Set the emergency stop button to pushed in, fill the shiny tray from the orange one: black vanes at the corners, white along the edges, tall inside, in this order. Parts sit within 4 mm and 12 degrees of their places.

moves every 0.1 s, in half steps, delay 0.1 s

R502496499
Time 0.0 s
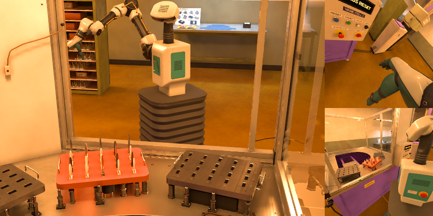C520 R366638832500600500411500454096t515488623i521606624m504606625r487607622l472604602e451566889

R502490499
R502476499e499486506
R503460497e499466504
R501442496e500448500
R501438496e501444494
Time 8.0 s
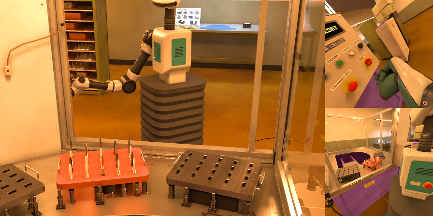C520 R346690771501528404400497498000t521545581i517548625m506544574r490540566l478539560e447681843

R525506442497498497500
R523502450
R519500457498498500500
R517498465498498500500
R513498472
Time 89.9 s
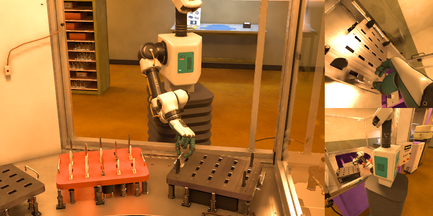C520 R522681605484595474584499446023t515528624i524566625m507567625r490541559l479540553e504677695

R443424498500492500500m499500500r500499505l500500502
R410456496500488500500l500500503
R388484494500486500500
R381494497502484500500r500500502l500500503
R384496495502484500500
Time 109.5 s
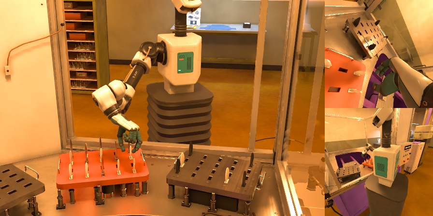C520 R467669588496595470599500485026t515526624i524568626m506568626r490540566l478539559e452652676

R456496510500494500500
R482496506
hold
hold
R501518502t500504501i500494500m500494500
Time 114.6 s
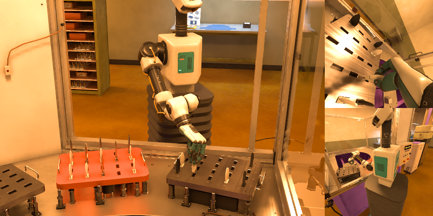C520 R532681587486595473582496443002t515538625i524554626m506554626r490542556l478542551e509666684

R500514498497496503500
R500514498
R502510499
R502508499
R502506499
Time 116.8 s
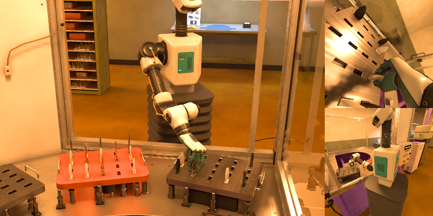C520 R532690586485595471583496445006t515535625i524556626m506556626r490543556l478542551e508668685

R501424502t500493500i499509500m500509500r500499504l501498505
R503404503i499504500m500503500r500499503
R503410503r500499505l500500502
R501434502t500501500r500499505l500500502
R501464502
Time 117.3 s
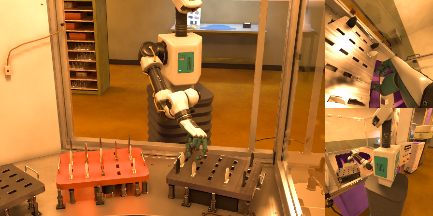C520 R532673585485594471583496445027t515526625i524568626m506568625r490540561l478539556e510662681

Rr500500502l501500502
Rl501500502
hold
R501496504l500500502
hold
hold
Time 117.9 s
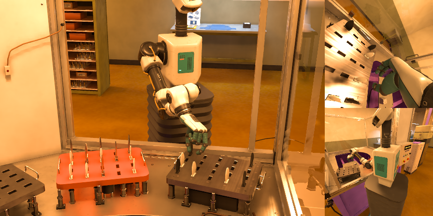C520 R532669586485595471583496445026t515526625i524568626m506567625r490540566l479539559e510661679

B499497495
B497490482
B494480465
B492471450
B490465440
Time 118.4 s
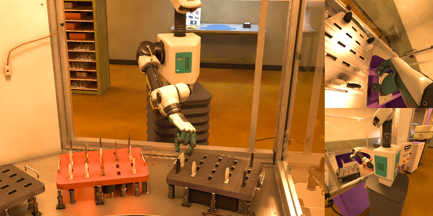C520 R516669586483594472579497439026t515526625i524568626m506567625r490540566l478539560e502661680

B489464438
B490468444
B493476458
B496487475
hold
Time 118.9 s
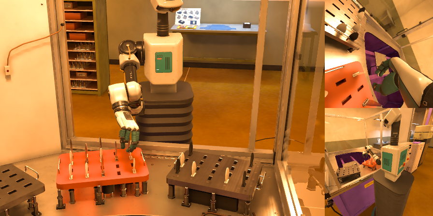C520 R465669592479595475566495425026t515526625i524568626m506567625r490540566l478539560e471661688

hold
hold
hold
hold
hold
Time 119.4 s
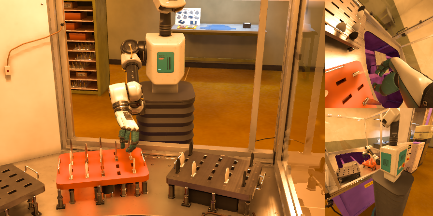C520 R466669592478595476566496425026t515526625i524568626m506567625r490540566l478539560e469661689

hold
hold
hold
hold
hold
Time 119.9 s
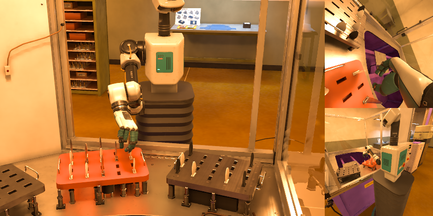C520 R466669592478595476566496425026t515526625i524568626m506567625r490540566l478539560e469661689

R483496508500494500500
R466496514500488500500
R437496521502478500500
R417498528502468500500
R401498533502464500500
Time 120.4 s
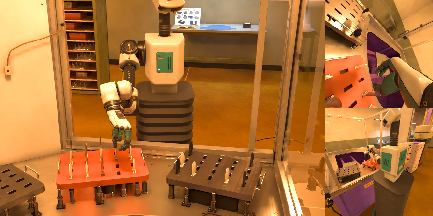C520 R457669595481595474573497432026t515526625i524568626m506567625r490540566l478539560e462662689

R397498534502462500500
R399496532502462500500
R399494532504462501500
R401494533504462501500
R399496532502462500500
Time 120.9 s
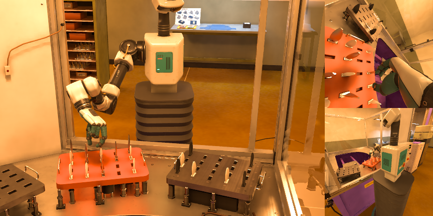C520 R432669602488595471591499459026t515526625i524568626m506567625r490540566l478539560e434658691

R399496532502464500500
R401496533502466500500
R425494527502472500500
R450496518501480502500
R477496509500490502500
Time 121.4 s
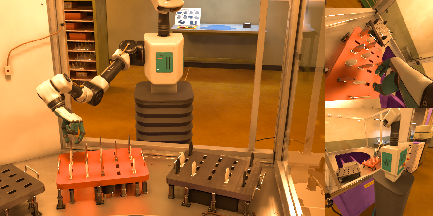C520 R409669609497595470599499486026t515526625i524568626m506567625r490540566l478539560e418647692

hold
R501496504500500500500
hold
hold
R503496503
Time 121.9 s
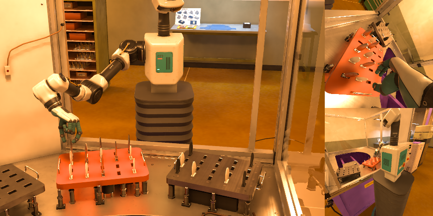C520 R407669609497595470599500489026t515526625i524568626m506567625r490540566l478539560e416644692

R504500501t500506500i500495500m500495500
R504516501
R503542503t500506500i500494500m500495500
R503574503t500505500i500494500m500495500
R501592502t500505500i500494500m500495500
R501582502t500505500i500494500m500495500
